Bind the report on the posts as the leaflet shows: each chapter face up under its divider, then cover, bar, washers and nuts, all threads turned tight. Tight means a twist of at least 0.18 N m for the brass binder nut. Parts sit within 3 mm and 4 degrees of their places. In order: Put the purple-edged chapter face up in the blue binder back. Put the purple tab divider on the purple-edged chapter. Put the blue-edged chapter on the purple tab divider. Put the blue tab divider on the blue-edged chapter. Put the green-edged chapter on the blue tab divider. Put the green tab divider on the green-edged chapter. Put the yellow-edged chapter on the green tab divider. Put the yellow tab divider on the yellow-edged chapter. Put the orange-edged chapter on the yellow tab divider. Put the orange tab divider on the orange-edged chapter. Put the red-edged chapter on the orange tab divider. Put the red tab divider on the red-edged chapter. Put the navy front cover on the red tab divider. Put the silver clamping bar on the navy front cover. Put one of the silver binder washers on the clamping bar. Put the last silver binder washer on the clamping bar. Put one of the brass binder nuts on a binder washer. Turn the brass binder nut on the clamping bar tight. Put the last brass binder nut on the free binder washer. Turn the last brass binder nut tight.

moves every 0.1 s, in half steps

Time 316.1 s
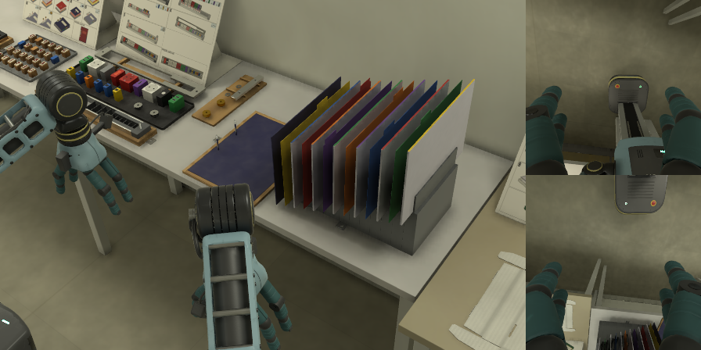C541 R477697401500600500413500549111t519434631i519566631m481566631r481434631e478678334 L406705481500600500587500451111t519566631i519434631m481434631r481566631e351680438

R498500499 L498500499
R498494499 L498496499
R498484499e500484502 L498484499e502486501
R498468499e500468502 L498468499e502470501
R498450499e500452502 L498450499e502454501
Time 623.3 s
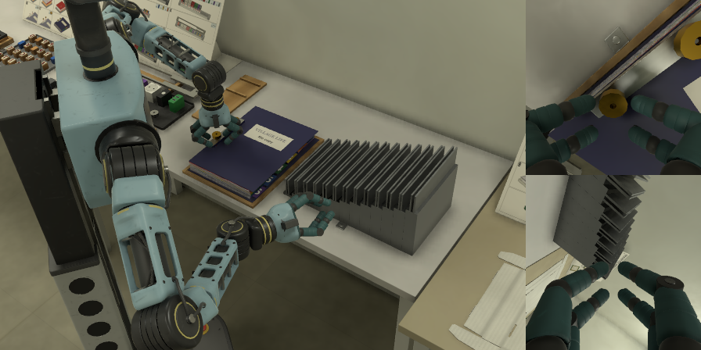C541 R515755512587514548479424561009t519487631i519513631m481513631r481487631e444723417 L450786611500600500596500527032t519524609i519476609m481476609r481524609e390708653

L517500512500348500500
L514500515500348500500
L511498520502348500500
L507498521502348500500
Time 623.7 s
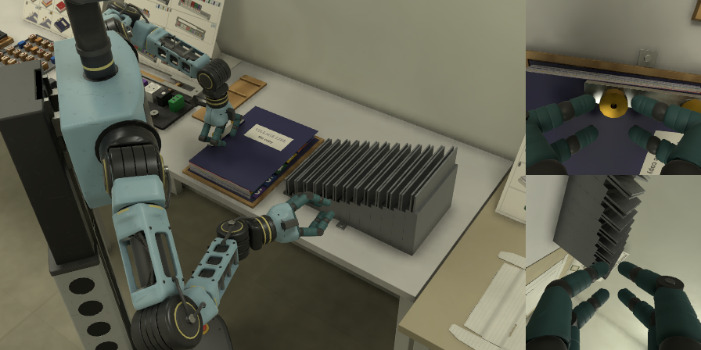C541 R515755512587514548479424561009t519487631i519513631m481513631r481487631e444723417 L453786614500600499542501591032t519524609i519476609m481476609r481524609e390711652

L501500522500348500500
L495500524500348500500
L491500523500348500500
L486500520500348502500
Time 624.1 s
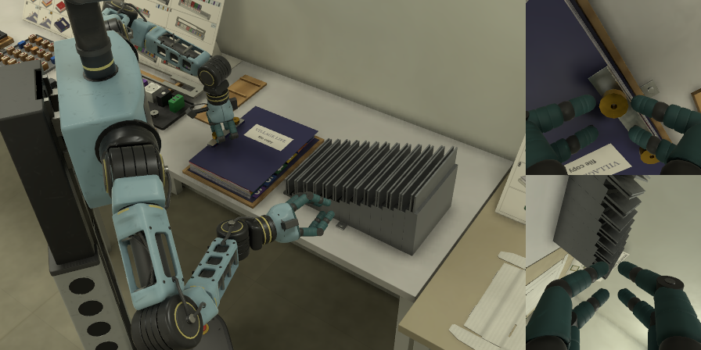C541 R515755512587514548478424561009t519487631i519513631m481513631r481487631e444723417 L453786618500600500459500591032t519524609i519476609m481476609r481524609e388709652

L481498517500348502500
L478498513500346500500
L477498507500346500500
L474500504500348500500
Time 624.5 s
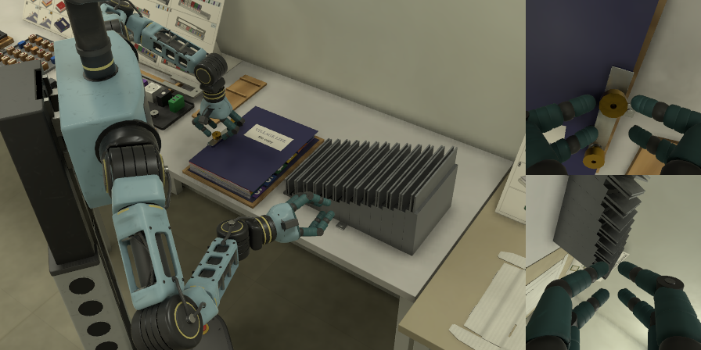C541 R515755512587514548478424561009t519487631i519513631m481513631r481487631e444723417 L450786620500600500404500528032t519524609i519476609m481476609r481524609e386706653

L475500498500348500500e486482501
L476498493500348500500
L476498487500348500500
L480498484500348502500
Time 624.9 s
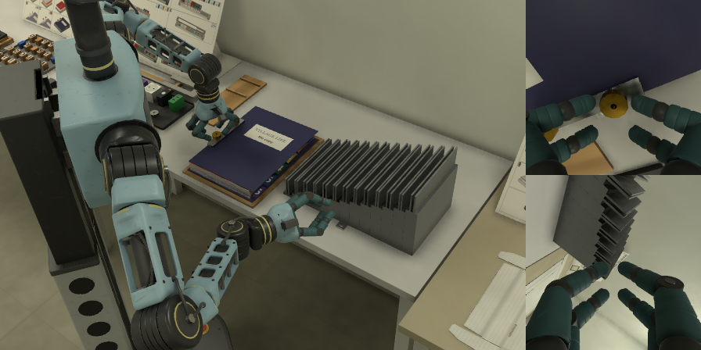C541 R515755512587514548478424561009t519487631i519513631m481513631r481487631e444723417 L447786619500600500416500445032t519524609i519476609m481476609r481524609e384702653

L483500481500348502500
L489500478500348500500
L493500477500348500500
L498498474500348500500
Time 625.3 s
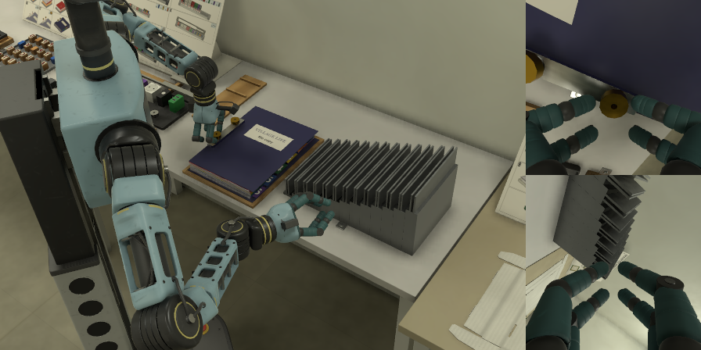C541 R515755512587514548479424561009t519487631i519513631m481513631r481487631e444723417 L445786616500600500487500401032t519524609i519476609m481476609r481524609e382704652

L502498475500348500500
L507500476500348500500
L508500482500376500500e482572465
L505500488500422500500t500499500i500501500m500501500r500499500
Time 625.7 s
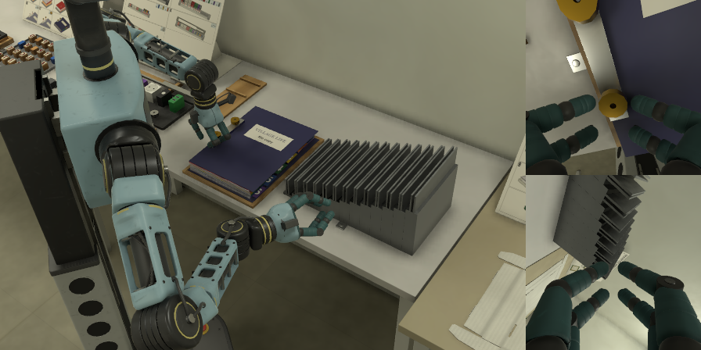C541 R515755512587514548479424561009t519487631i519513631m481513631r481487631e444723417 L446786613500600499564499423032t519524609i519476609m481476609r481524609e380714649

Lt500495500i500505500m500505500r500495500
Lt500495500
Lt500495500i500505500m500505500r500495500
Lt500495500i500505500m500505500r500495500
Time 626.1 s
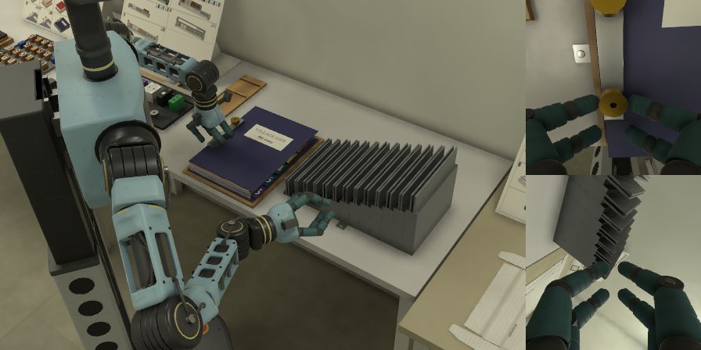C541 R515755512587514548478424561009t519487631i519513631m481513631r481487631e444723417 L446786612500600499575499434023t519519609i519480609m481481609r481520609e379717647

Lt500499499i500501499m500501500r500499500
Lt500495496i500508494m500507495r500493495
Lt500491493i500515489m500512491r500487491
Lt500490492i500516488m500513490r500487490
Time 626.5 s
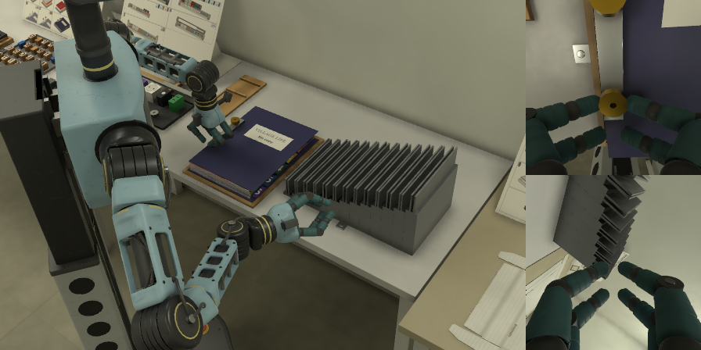C541 R515755512587514548479424561009t519487631i519513631m481513631r481487631e444723417 L446786612500600499575499434019t519517608i519482608m481487605r481513606e379718647

L495498503500530500500t500490493i500515490m500509494r500490494
L492496508502574500500t500490495i500514492m500503500r500497500
L489496515502614500500t500492496i500512493m500499503r500501503
L490498521500636500500t500493497i500511494m500498503r500502503
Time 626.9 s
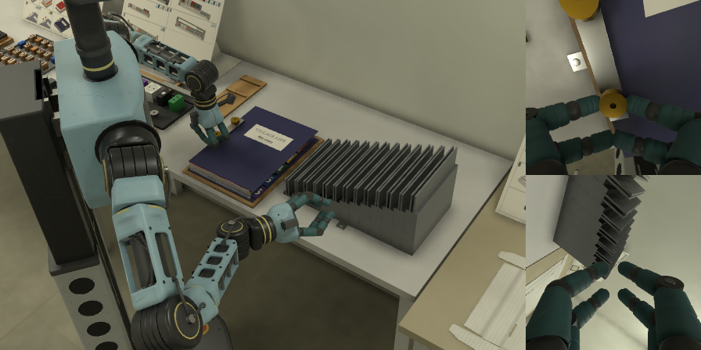C541 R515755512587514548478424561009t519487631i519513631m481513631r481487631e444723417 L445786613500600500551500414018t519517608i519482609m481493602r481507603e380713649

L493498522500644500500t500494497i500510494m500498502r500503502
L497498523500646500500t500495497i500508495m500497502r500503502
L504498524500648500500t500496498i500507496m500496502r500504502
L507498523498648500500m500496502
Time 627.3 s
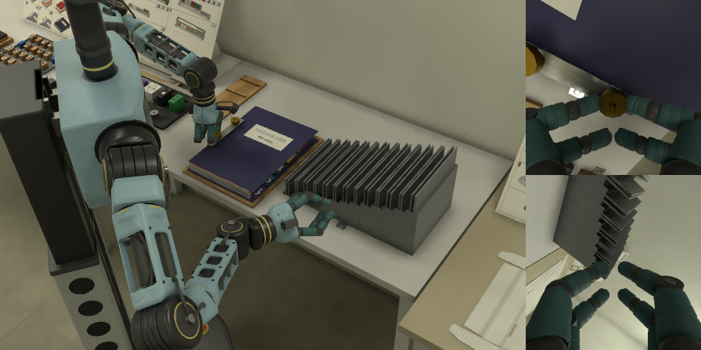C541 R515755512587514548478424561009t519487631i519513631m481513631r481487631e444723417 L444786617500600500472500404019t519517609i519482609m481490605r481510605e382705652

L513498520500648500500i500507497
L516500515500646500500m500499501
L519500512500646500500i500508496m500501500
L522500507500646500500t500495497i500508495r500499499
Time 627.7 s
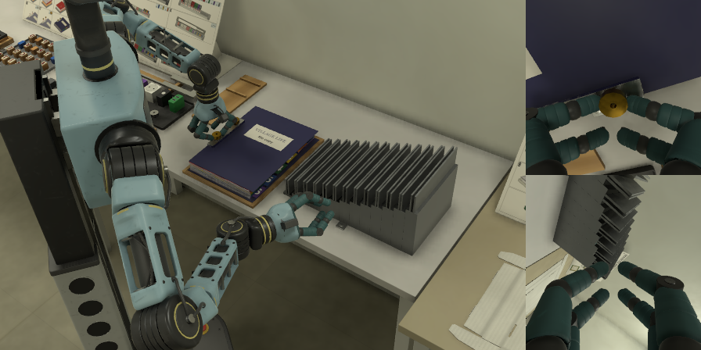C541 R515755512587514548478424561009t519487631i519513631m481513631r481487631e444723417 L447786620500600500410500456019t519517609i519482609m481488606r481512606e384704653

L523500503500648500500
L522498497500648500500
L521498493500648500500
L520500487500648500500
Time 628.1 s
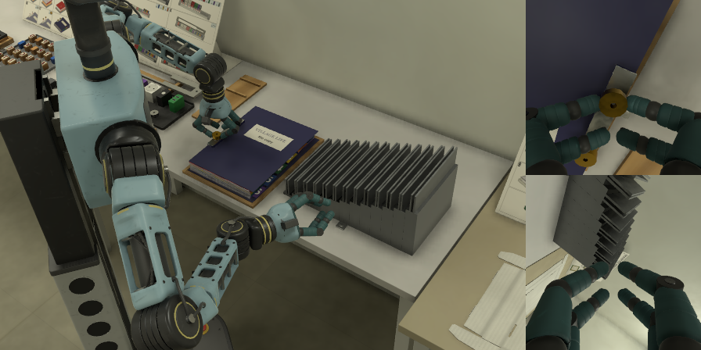C541 R515755512587514548479424561009t519487631i519513631m481513631r481487631e444723417 L451786620500600500407500536019t519518609i519482609m481489606r481511605e386707652

L517500484500648500500
L513498478500648498500
L509498477500646498500
L505498476500646500500
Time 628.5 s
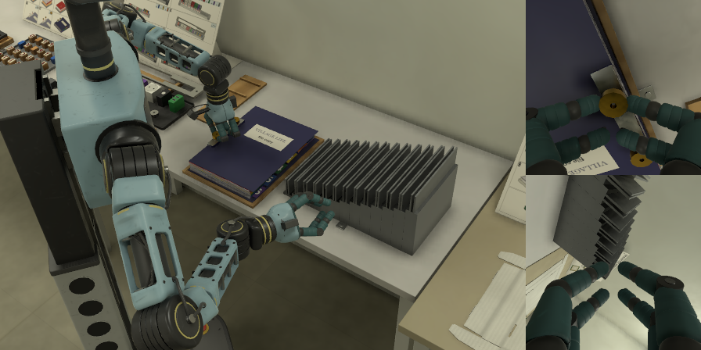C541 R515755512587514548479424561009t519487631i519513631m481513631r481487631e444723417 L453786617500600500464500593019t519517609i519482609m481489606r481511605e388710652

L500500475500646500500
L494500475500648500500
L488500476500648500500
L485498479500648500500
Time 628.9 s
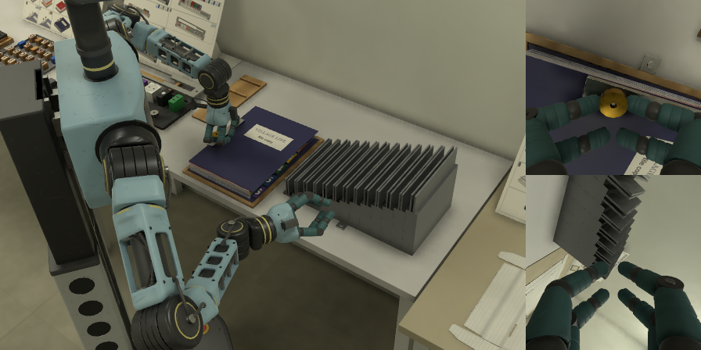C541 R515755512587514548479424561009t519487631i519513631m481513631r481487631e444723417 L453786614500600500545500589019t519517609i519482609m481489606r481511605e390711652

L481498482500646500500
L478498487500646498500
L475500491500646498500
L474500496500646500500
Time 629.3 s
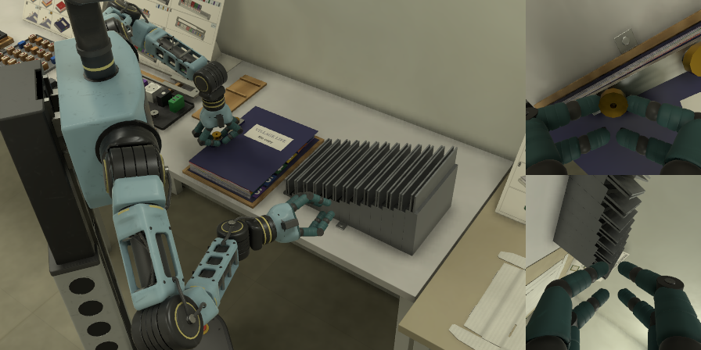C541 R515755512587514548479424561009t519487631i519513631m481513631r481487631e444723417 L450786611500600500596500528019t519518609i519482609m481489606r481511605e390709653

L477500499500632500500
L480500503500610500500
L486498503498576500500
L492498502498542500500
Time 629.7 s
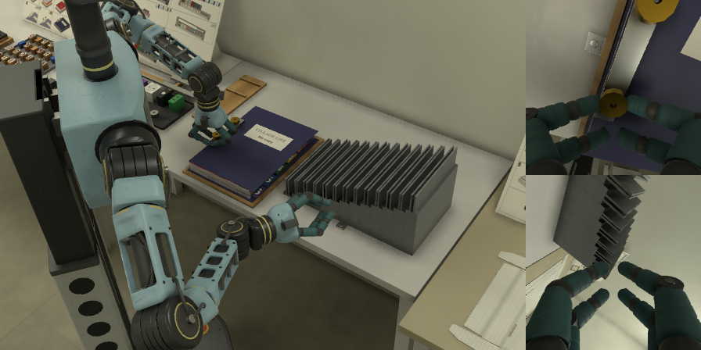C541 R515755512587514548478424561009t519487631i519513631m481513631r481487631e444723417 L447786611500600500593500463019t519517609i519482609m481489606r481511605e389705653

L496498501500518500500
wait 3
Lt500496498i500505497
Lt500499499i500502499
Lt500501500i500499500m500499500r500501500
Lt500504500i500497500m500496500r500504500
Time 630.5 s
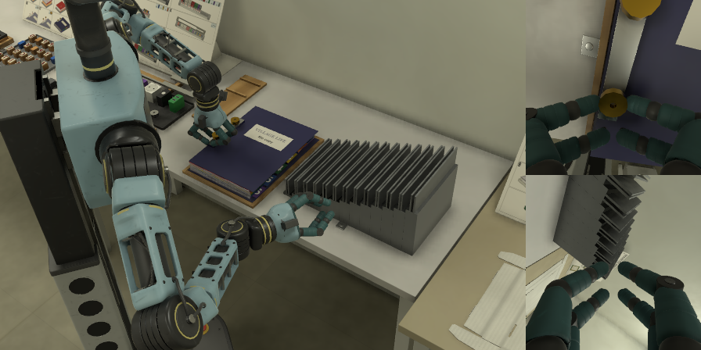C541 R515755512587514548478424561009t519487631i519513631m481513631r481487631e444723417 L447786611500600500590500455021t519518609i519481609m481489606r481511605e389705654

Lt500505500i500495500m500493501r500507501
Lt500507500i500493500m500490502r500510502
Lt500503500i500496500m500491502r500509503
Lm500493502r500507503
